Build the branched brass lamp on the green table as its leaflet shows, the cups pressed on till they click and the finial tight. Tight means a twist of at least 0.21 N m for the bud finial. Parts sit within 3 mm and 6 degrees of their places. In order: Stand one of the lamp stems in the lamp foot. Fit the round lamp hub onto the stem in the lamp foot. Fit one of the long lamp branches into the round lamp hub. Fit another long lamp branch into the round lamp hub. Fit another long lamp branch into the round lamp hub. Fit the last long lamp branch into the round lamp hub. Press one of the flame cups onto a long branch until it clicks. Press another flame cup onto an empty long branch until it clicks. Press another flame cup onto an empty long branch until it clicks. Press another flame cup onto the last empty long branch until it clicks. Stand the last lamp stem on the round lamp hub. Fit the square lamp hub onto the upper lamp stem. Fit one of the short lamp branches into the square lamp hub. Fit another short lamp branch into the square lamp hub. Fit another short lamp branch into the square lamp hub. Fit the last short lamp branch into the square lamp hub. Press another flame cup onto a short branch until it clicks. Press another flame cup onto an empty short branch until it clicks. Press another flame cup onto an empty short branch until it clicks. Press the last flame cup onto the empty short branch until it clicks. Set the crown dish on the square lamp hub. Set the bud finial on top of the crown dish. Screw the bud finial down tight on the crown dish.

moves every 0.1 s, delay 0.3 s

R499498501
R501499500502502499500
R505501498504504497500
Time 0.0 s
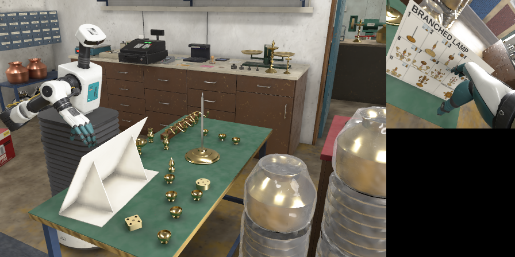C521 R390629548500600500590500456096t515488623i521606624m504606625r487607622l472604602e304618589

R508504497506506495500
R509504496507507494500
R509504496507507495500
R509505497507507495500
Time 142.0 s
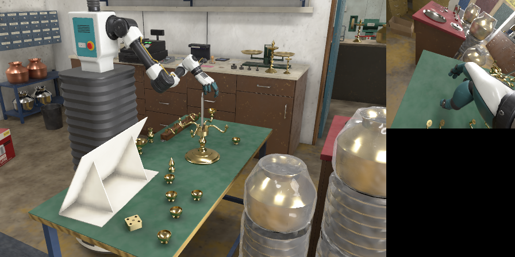C521 R525632722518598512570495429068t515505624i524588625m506588625r490541566l479539560e459599665

Re508506496
hold
hold
hold
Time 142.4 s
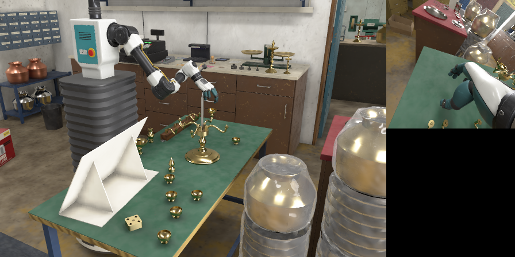C521 R525640723518598512570496429068t515505624i524588625m506588625r490541566l479539560e460607665

hold
R507507495500502500500
R516514487501505500500
R523520476501509500500
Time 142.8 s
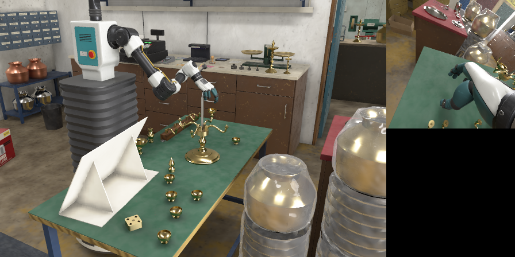C521 R525640723518598512570495429068t515505624i524588625m506588625r490541566l479539560e461607664

R527524467501511500500
R527523459501511500500
R523519455501511499500
R520515451501512499500
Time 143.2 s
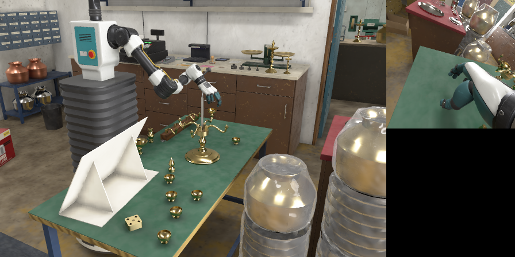C521 R533647715519598511563496423068t515505624i524588625m506588625r490541566l479539560e465601660

R517512448501512499500
R515508447501512499500
R513507447501511500500
R512506448501511500500
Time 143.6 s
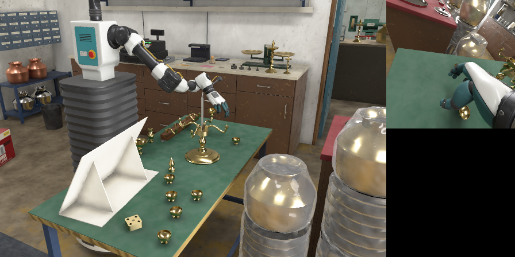C521 R542655698521597510551497414068t515505624i524588625m506588625r490541566l479539560e469592652

R512507449501511500500
R513511454501511499500
R512515462501510499500
R507516477500506500500
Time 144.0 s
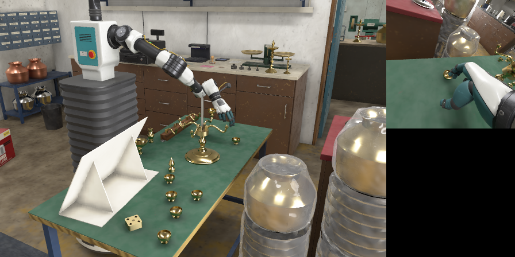C521 R549660672524597508534499406068t515505624i524588625m506588625r490541566l479539560e478569646

R503513492499503500500
R499507501
hold
hold
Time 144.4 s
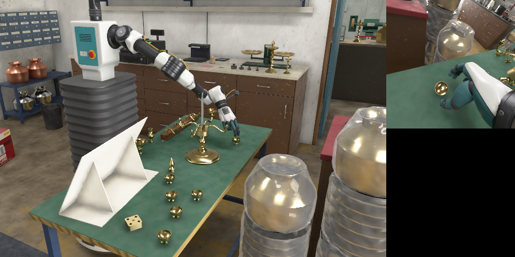C521 R554666658525597506523501403068t515505624i524588625m506588625r490541566l479539560e474578646

hold
R499498500
hold
hold
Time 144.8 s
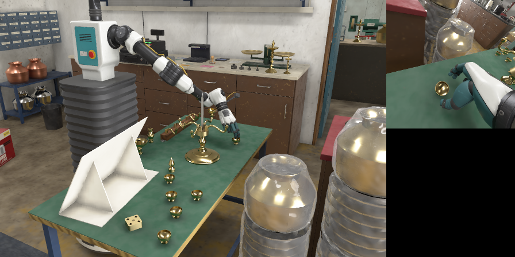C521 R554668658525597505522500402068t515505624i524588625m506588625r490541566l479539560e472583647

R498497500
hold
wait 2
R504507501
R507515503
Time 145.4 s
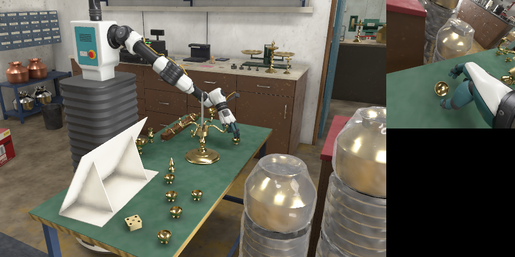C521 R553668658525597505522500402068t515505624i524588625m506588625r490541566l479539560e472583647

R506519504501500500500
R504514503
R501508502
hold
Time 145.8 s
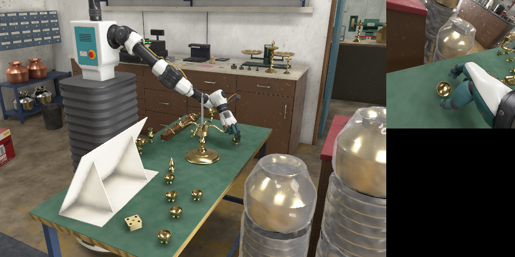C521 R555672658525597505522500402068t515505624i524588625m506588625r490541566l479539560e470590651

hold
hold
Rt500506500i500495500m500495500
hold
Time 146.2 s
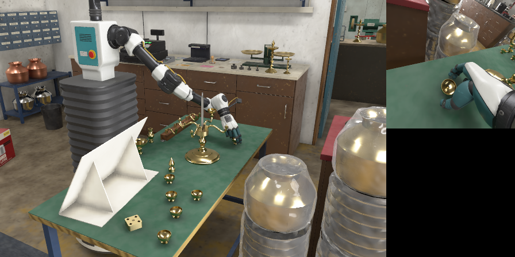C521 R557676659525597506522501402068t515505624i524588625m506588625r490541566l479539560e468596656

Rt500506500i500495500m500495500
Rt500505500i500495500m500495500
Rt500504500i500495500m500495500
Rt500504500i500495500m500495500
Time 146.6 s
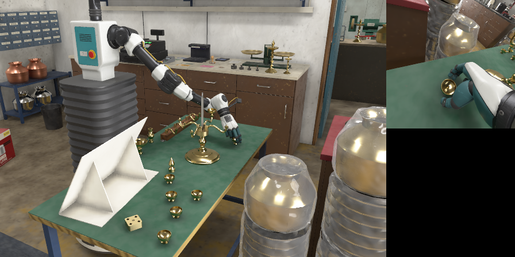C521 R557676659525597506522500402058t515511624i524583625m506584625r490541566l479539560e468596656

Rt500504500i500495500m500495500
Rt500504500i500495500m500495500
Rt500504500i500495500m500496500
Rt500504500i500495500m500496500
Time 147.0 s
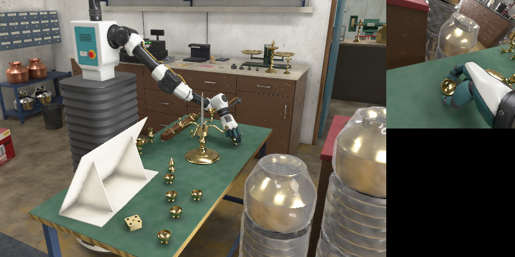C521 R557676659525597506522500402049t515515624i524578625m506578625r490541566l479539560e468596656

Rt500499500i500495500m500495500
Rt500504500i500498500m500499500
Rt500513498i499495499m500496499r500500498l500500498
Rt501522496i499493498m500494498r500500497l501500497
Ri499491498m500492498
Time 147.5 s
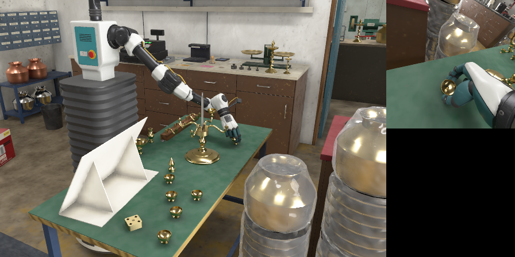C521 R557676659525597506522500402042t515516624i524572626m506573625r490541566l479539560e468596656

Rt502521496i499489498m499489497r500500497l501501497
Rr500500497
Rl500500498
Rr500500497l500500498
hold
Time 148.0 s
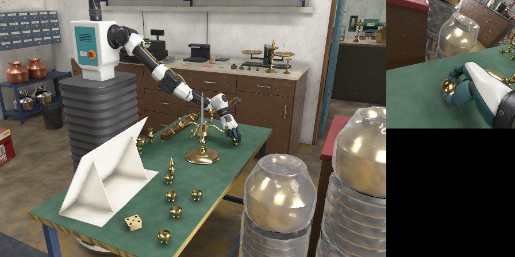C521 R557676659525597506522500402038t515520624i524572625m506573625r490540563l479540557e468596656

R498496500t502521495m500490497r500501497l500501498
R499490500
R499482501
R497477505500498500500r500501498l500501498
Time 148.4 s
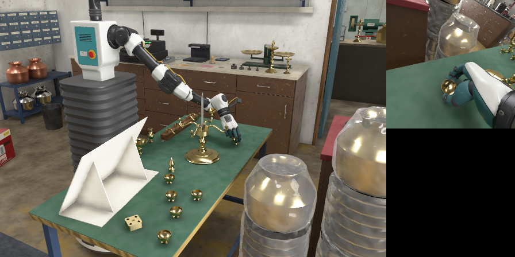C521 R556676659525597506522501402038t515519624i524572626m506573625r490541559l479540553e468595656

R493476510500496500500
R485476521500493500500
R477478531500491500500
R472482538500490501500
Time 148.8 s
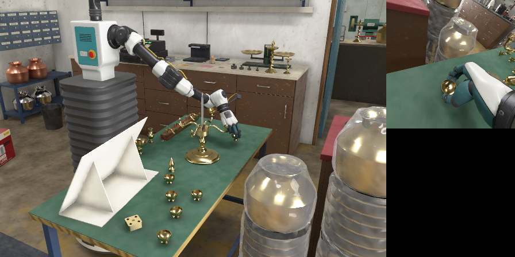C521 R556669660525596507524500403038t515520624i524572626m506573625r490542557l478541552e470589651

R471485541500489501500
R470486544500489500500
R469486545500489500500
R469486545500488501500
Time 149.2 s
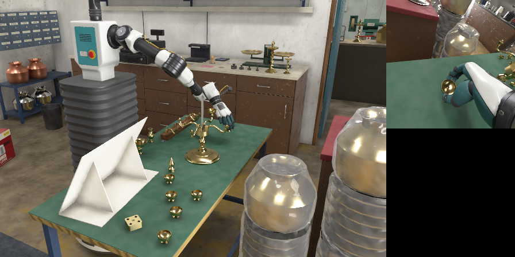C521 R546662674524596510537500407038t515520624i524572626m506573625r490542556l478542551e475573645

R470487544500488501500
R470488543500489500500
R471488542500489500500
R470488543500489500500
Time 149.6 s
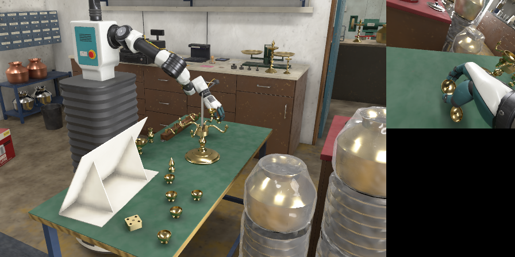C521 R534656693522597513552500415038t515520624i524572626m506573625r490542556l478542551e475573644

R470488544500489500500
R470488544501489500500
R471489543501489499500
R472489542500489499500
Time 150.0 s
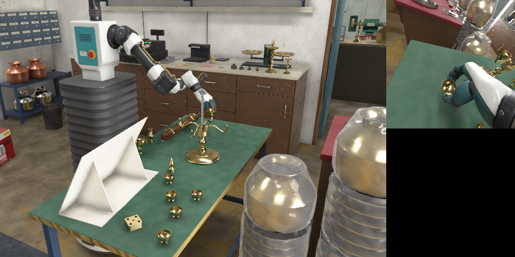C521 R519651713519597517567500425038t515520624i524572626m506573625r490542556l478542551e459601651

R471489542500489500500
R473489540500490500500
R475490537500491500500
R480491529500493500500
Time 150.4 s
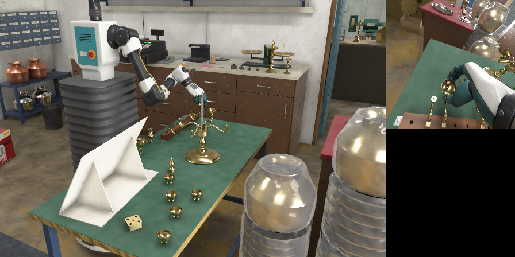C521 R509647729517597520576500436038t515520624i524572626m506573625r490542556l478542551e446616664

R486494519500495500500
R493497509
R498498503
hold
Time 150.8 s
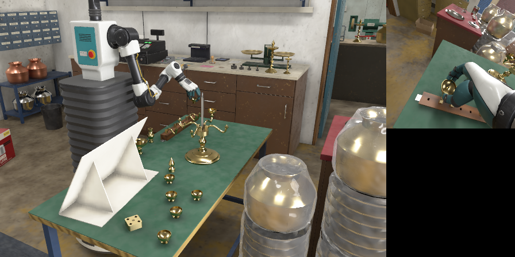C521 R500643743514597521584500445038t515520624i524572626m506573625r490542556l478542551e432625683

hold
hold
hold
R498499501
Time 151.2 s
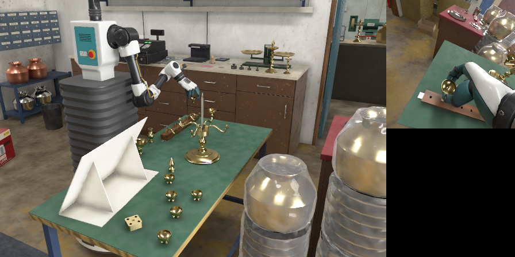C521 R499643745514597522584500446038t515520624i524572626m506573625r490542556l478542551e430626685

Rt503521495i498488497r499501500
R499499501500499500500
hold
hold
R499499500
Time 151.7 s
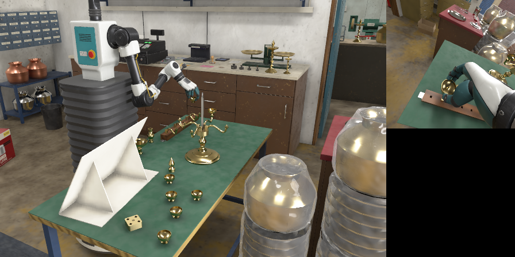C521 R499643745514597522584500446038t516520624i524572625m506573625r490542556l478542551e429626685

B496499500
B488499500
B479498500
B471496500
B463495500
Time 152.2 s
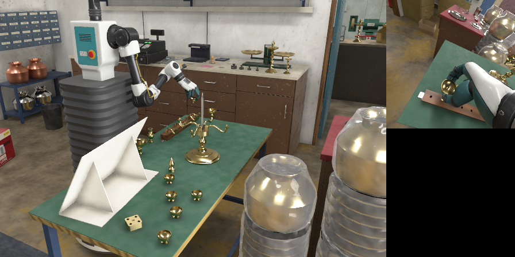C521 R498643744514597522585500447038t516519624i524572625m506573625r490543556l478542551e429626683

B456495500
B449494500
B443493499
B439492499
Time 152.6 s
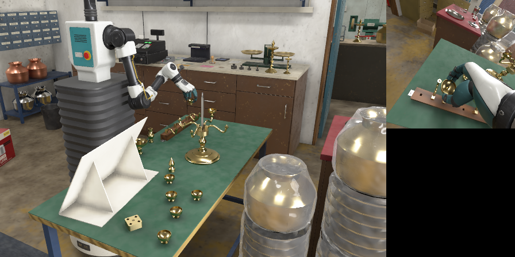C521 R494643733514597522585500447038t516519624i524572625m506573625r490543556l478542551e425626673

B436492500
B433492500
Rt501521495m501490497 B429493498
B429492498
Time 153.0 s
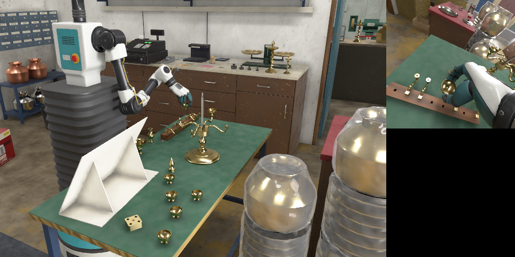C521 R485643707514597522585500447038t516519624i524572625m506573625r490543556l478542551e415626644

B429492499
B432492500
B435491501
B439491500
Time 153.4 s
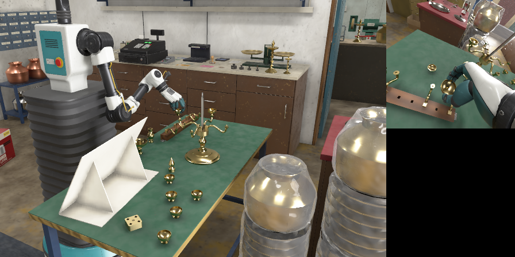C521 R476643681514597522584500447038t516519624i524572625m507573625r490543556l478542551e406626621

B445492500
B451493500
B455494500
B463496500
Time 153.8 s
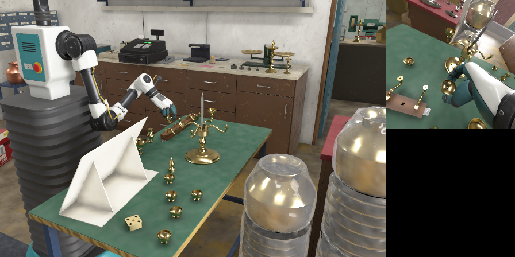C521 R465643651514597522584500446038t515519624i524572625m507573625r490543556l478542551e395626589

B471497500
B479497500
B487498500
hold
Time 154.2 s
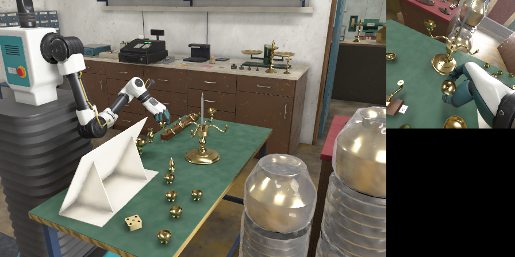C521 R459643634514597522584500446038t515519624i524572625m507573625r490543556l478542551e389626574

hold
hold
hold
hold
